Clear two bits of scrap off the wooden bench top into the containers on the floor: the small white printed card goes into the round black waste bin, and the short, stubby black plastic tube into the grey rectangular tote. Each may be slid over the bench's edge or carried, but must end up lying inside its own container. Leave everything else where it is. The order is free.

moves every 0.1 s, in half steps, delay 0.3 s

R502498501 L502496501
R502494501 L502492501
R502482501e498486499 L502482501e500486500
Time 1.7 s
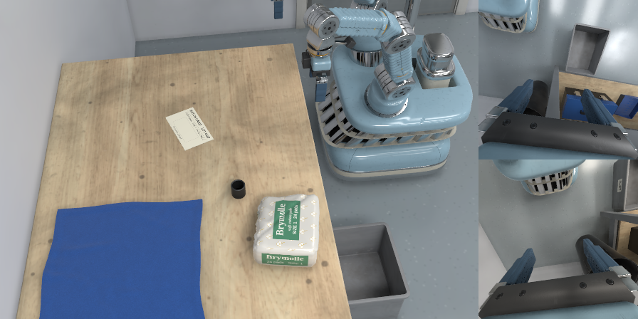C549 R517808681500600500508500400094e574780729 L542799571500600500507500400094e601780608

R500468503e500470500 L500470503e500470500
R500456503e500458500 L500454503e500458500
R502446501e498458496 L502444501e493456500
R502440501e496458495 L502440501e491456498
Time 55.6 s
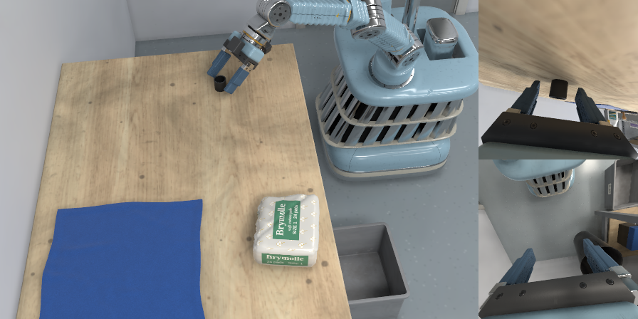C549 R517772681500600500507500400094e574745729 L474765542437565457557500418070e577760598

L503496502500500500460
L503496502500500500460
L502496501500500500460
L500496503500500500460
L500496503500500500460
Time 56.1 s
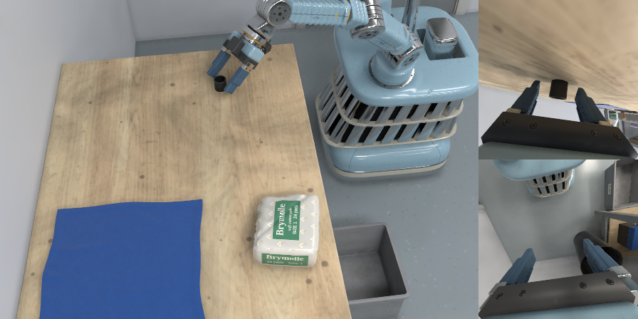C549 R517772681500600500507500400094e574745729 L474765542438565457557500418055e577760598

hold
hold
hold
L522478507
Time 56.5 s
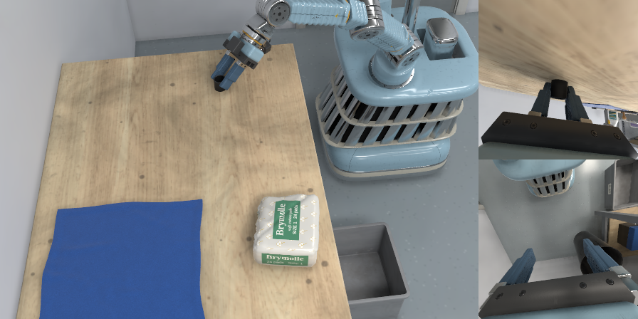C549 R517772681500600500507500400094e574745729 L474765542438565457557500418030e576760599

L546460509501498498500
L578450505504498495500
L598456495506498489500
L614462487505498486500
L619468486506498485500
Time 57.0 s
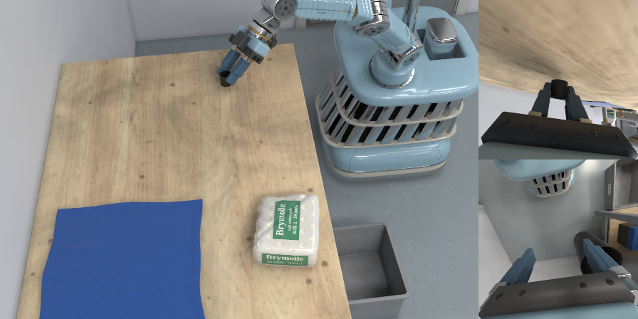C549 R517772681500600500507500400094e574745729 L479761543438566456558500418030e580758599

L619476486508498486500
L622486483508498486500
L623500481507498483500
L621514480509498482500
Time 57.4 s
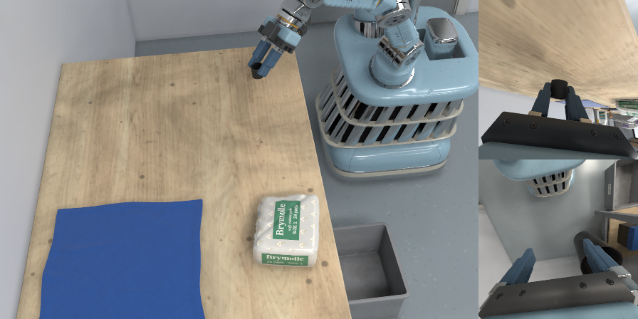C549 R517772681500600500507500400094e574745729 L501754540445572458558498419030e593751600

L613532479510498483500
L607548477510498483500
L596566474510498483500
L583580475510500483500
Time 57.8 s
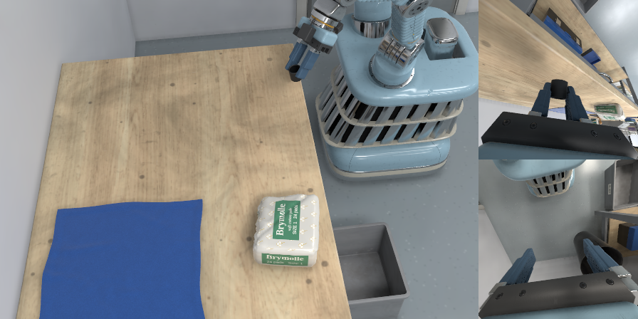C549 R517772681500600500507500400094e573745729 L525755536453580462559496419030e606745604

L571592475511500486500
L561598475510500487500
L549602477508500486500
L541608478507502488500
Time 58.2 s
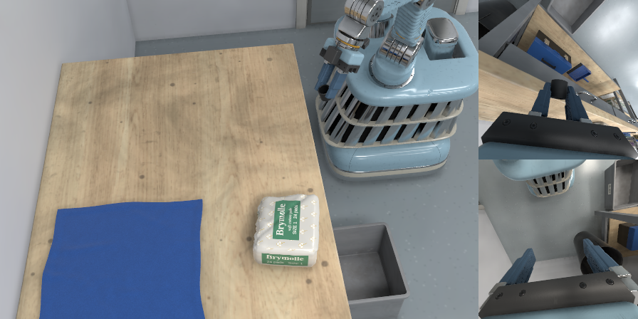C549 R517772681500600500507500400094e573745729 L545773530464588468559495419030e615742609

L533608479506502489500
L527610480507502490500
L523612482507502490500
L517610483506502492500
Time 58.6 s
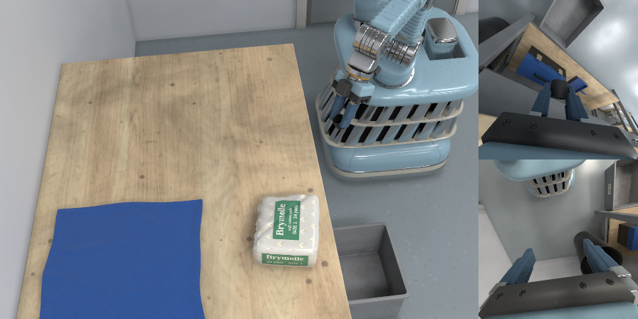C549 R517772681500600500507500400094e573745729 L553795525471592473558495419030e615743607

L515610483504504491500
L513612485503504492500
L511614486505504494500e487530453
L510610487504504495500
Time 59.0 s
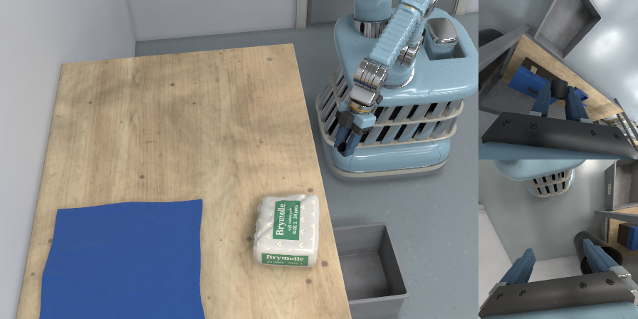C549 R517772681500600500507500400094e573745729 L557818521476595478556495417030e612746601

L509612484504502495500
L507614488502504494500
L506612489502504494500
L507612490502504494500
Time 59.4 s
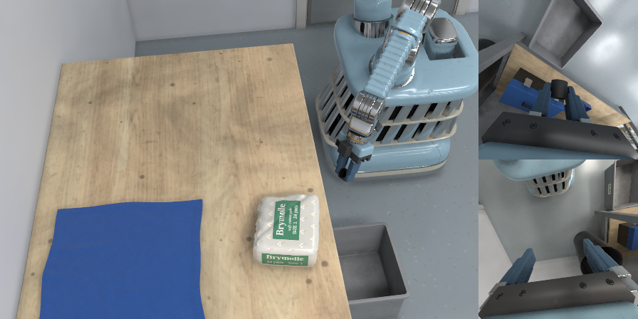C549 R517772681500600500507500400094e574745729 L558839518480596481554495416030e610751594

L507612490502504497500
L506612492502504497500
L504612491
L506612492500504497500
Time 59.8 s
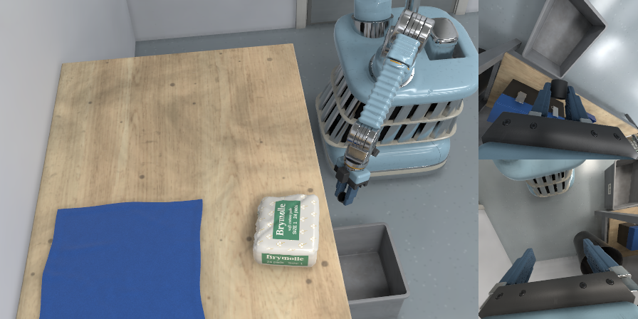C549 R517772681500600500507500400094e574745729 L560866515483597485551495414030e605763581

L506614495500504497500
L505612496500504497500
L505612496498504499500
L505612496498504499500
